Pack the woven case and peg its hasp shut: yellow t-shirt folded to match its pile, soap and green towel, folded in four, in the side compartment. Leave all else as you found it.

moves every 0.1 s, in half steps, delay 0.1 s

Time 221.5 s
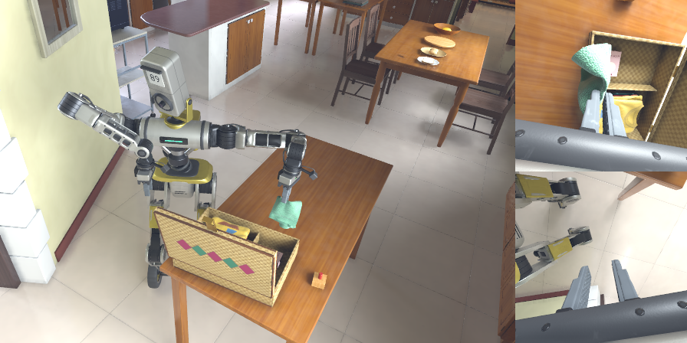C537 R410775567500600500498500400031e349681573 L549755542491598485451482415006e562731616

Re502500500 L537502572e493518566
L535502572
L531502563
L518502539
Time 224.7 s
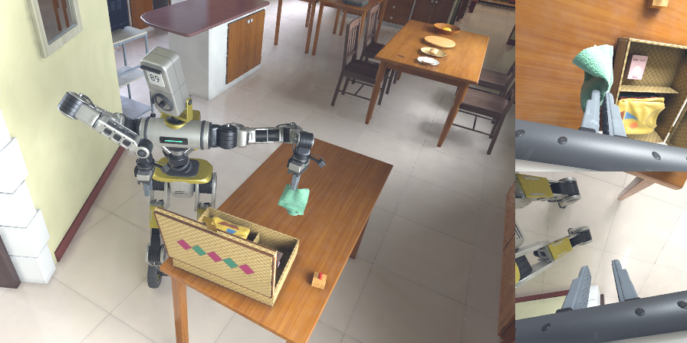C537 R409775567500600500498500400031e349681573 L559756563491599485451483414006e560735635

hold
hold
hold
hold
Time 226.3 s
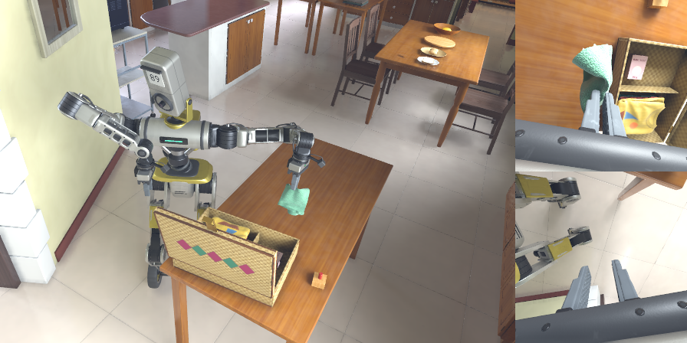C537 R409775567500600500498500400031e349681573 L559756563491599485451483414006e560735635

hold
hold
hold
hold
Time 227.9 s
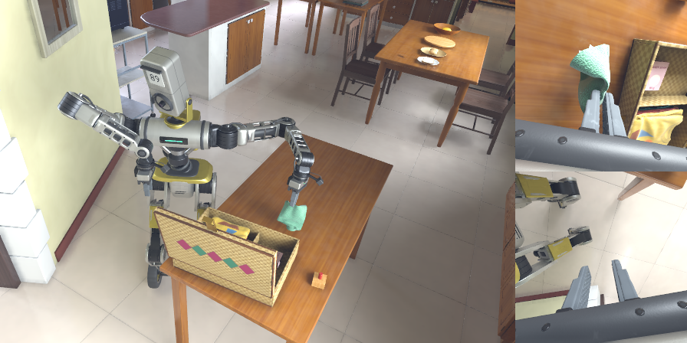C537 R409775567500600500498500400031e349681573 L562784568487597478452474416006e554736651

L518522537
L519522535498500502500
L521522535
L521522535496500502500
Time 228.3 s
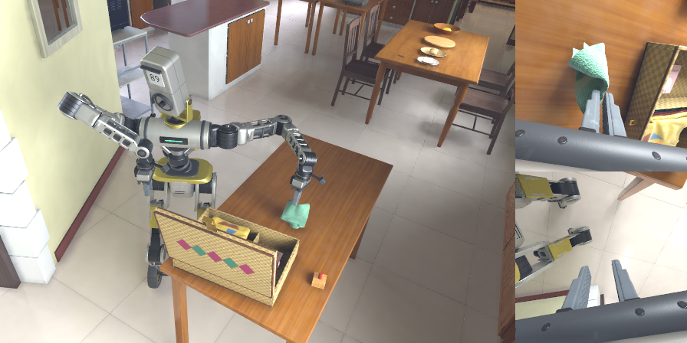C537 R409775567500600500498500400031e349681573 L567789576485596475452471417006e550737658

L519522535
L518522537e483510521
L520526539e485512517
L520528539
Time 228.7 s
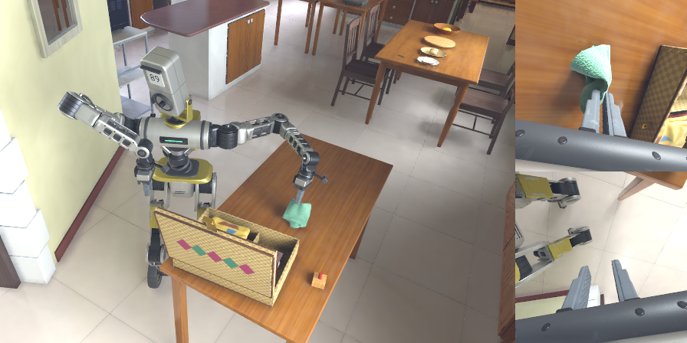C537 R409775567500600500498500400031e349681573 L571794584484595473453469418006e547738663

L520528539
L522528541
L522530541
L522530541
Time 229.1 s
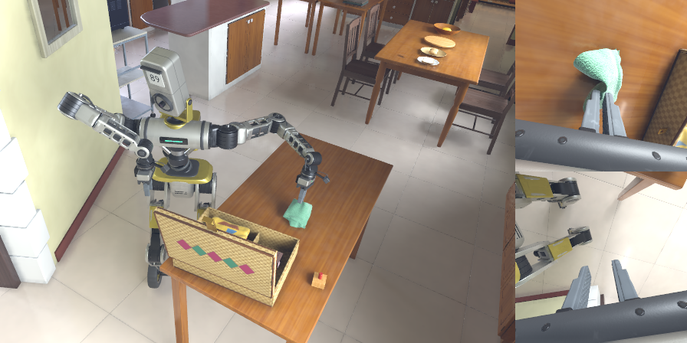C537 R409775567500600500498500400031e349681573 L576800593484595474452469418006e544739666

L522528539e487512511
L522526537e490516508
L519524533502500498500
L517524529504500498500
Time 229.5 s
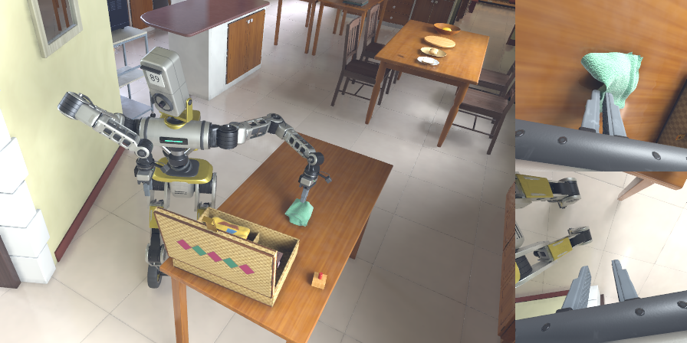C537 R409775567500600500498500400031e349681573 L581806601484595473453469418006e541742668

L517524529504498498500
L517526529504500498500
L519526531504500496500
L519524529
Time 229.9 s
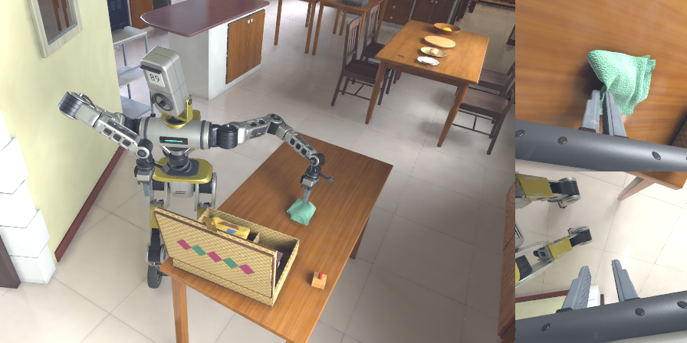C537 R409775567500600500498500400031e349681573 L584812607485596476452472417006e541743669

L517522529502500498500
L511514519
hold
hold
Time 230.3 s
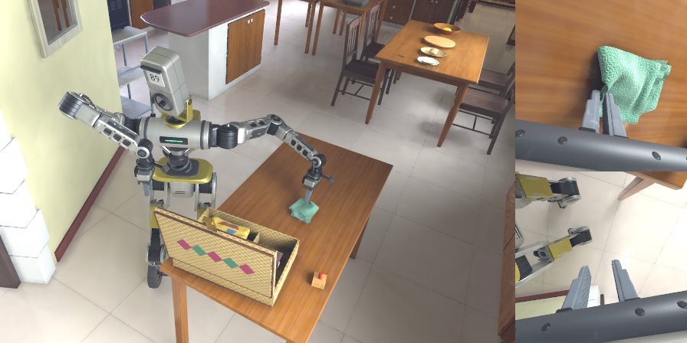C537 R410775567500600500498500400031e349681573 L588816613487597477452474416006e541744669

hold
hold
L500506500
L500510500
L500508500
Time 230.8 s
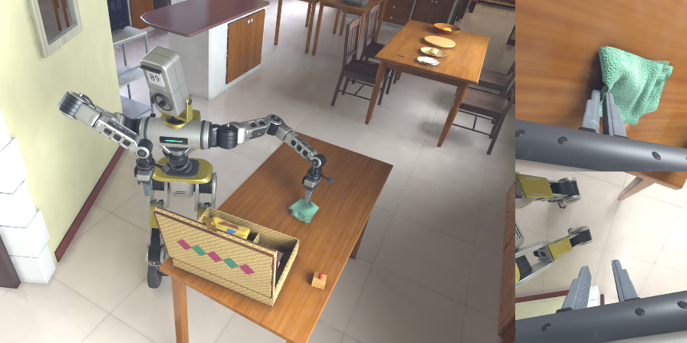C537 R409775567500600500498500400031e349681573 L588817613487597478452474416006e541744669

hold
hold
hold
L500496500504500498530e500502500
L500494500506500498500
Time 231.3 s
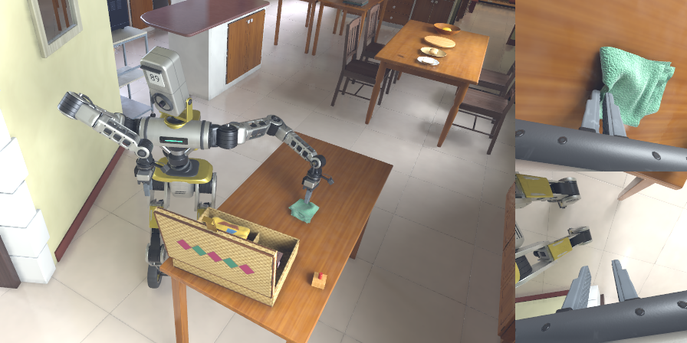C537 R409775567500600500498500400031e349681573 L588818613487597477452474416006e541744668

L502494500506500498500
L502494502506500496500
hold
hold
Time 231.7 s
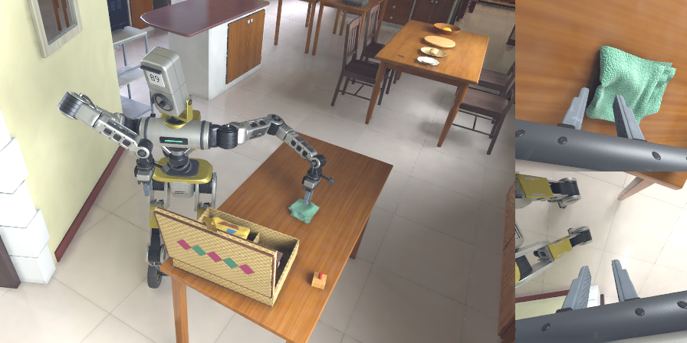C537 R410775567500600500498500400031e349681573 L588816613490598482451479415036e541743668

L500500500
hold
L500496500
L502480502504500498500
L504462504506500496500
L504452506508500496500
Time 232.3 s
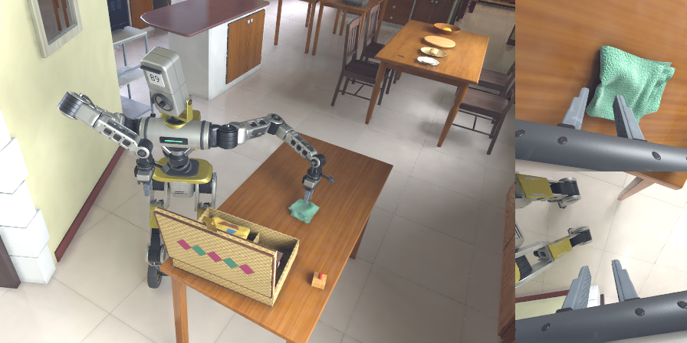C537 R410775567500600500498500400031e349681573 L588815614490598483451481415036e541742669

L502450504508500496500
L499452482508500494500e506476496
L494454462510500494500e517484483
L492454454510500494500
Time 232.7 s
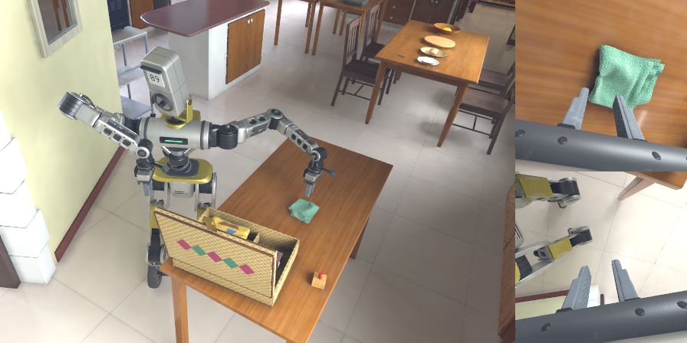C537 R409775567500600500498500400031e349682573 L589804613494599489451488414036e542735669

L494456452510500494500
L492458454510500494500
L492460456510500494500
L495474474
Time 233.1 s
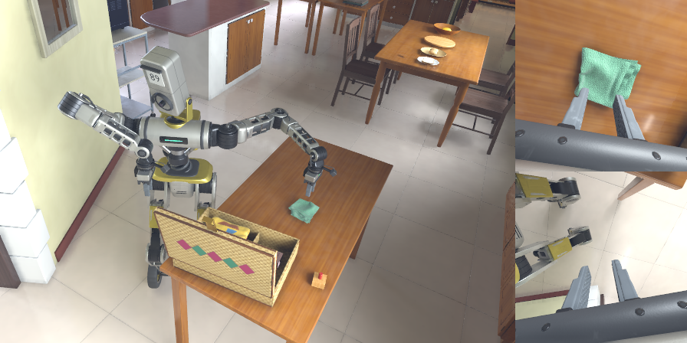C537 R409775567500600500498500400031e349681573 L587794603498600497450497413036e547731663

L498492490
L500500500500500500500
hold
L500502498
